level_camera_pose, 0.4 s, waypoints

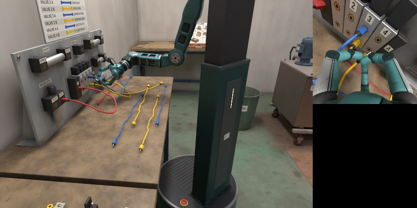R -328 375 1134, -87 44 -20, -20 6 98, 6, tips 0 -15 138, -3 -1 129, -15 8 138. Base. Camera 1290, -1 42 91, 100 2 0
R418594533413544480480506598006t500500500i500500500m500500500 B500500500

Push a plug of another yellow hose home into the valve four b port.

R417593534416550480482508598000t500511493i497498500m512493491
